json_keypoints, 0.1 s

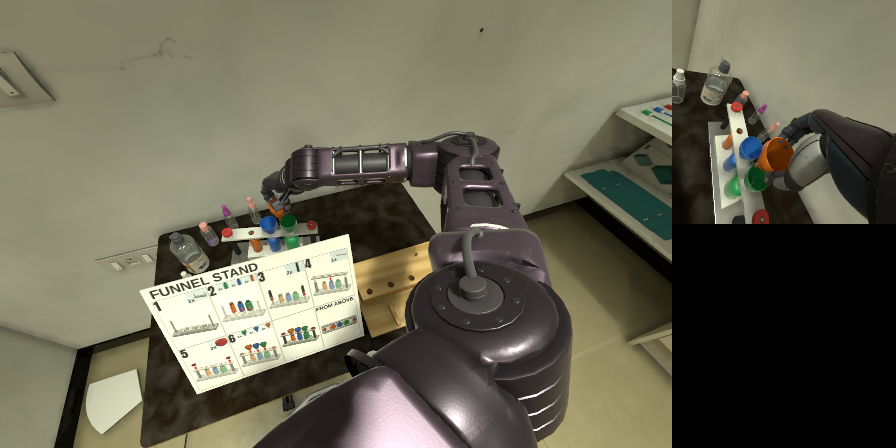R 527 -245 247, 8 2 -100, 99 11 8, 39, tips 12 12 105, 20 64 105, 5 64 105, -9 35 47, -18 35 43. Base. Head -42 52. Camera 106 -54 740, 45 -41 -79, -68 -74 0
{"arm": {"points": [517.8, -247.0, 366.9, 497.8, -248.3, 244.9, 556.5, -241.9, 249.7], "thumb": [12.1, 12.4, 104.5], "index": [20.1, 64.4, 105.2], "middle": [4.9, 64.2, 105.5], "ring": [-8.7, 35.3, 47.2], "little": [-18.2, 34.9, 42.6]}, "base": [0.0, 0.0, 0.000], "head": [-0.741, 0.914]}

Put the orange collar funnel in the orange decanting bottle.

{"arm": {"points": [566.0, -206.3, 362.6, 548.1, -207.7, 241.9, 592.1, -202.9, 243.4], "thumb": [12.9, 26.4, 102.5], "index": [19.1, 56.9, 104.2], "middle": [5.1, 57.5, 103.7], "ring": [-8.9, 35.5, 47.1], "little": [-17.8, 34.9, 42.4]}, "base": [-0.1, 0.0, 0.000], "head": [-0.740, 0.914]}
